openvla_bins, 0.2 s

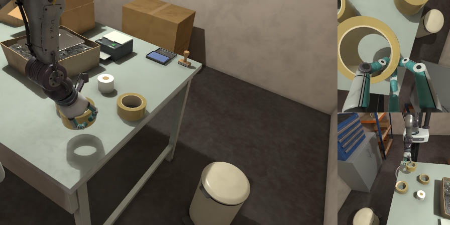R -247 22 761, 10 48 87, 72 57 -40, 13, tips 0 -16 122, 10 6 120, -11 6 121. Camera 641, 14 -76 -64

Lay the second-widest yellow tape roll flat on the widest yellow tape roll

144 119 142 127 132 132 0 128 128 128 128 127 129 128 128 128
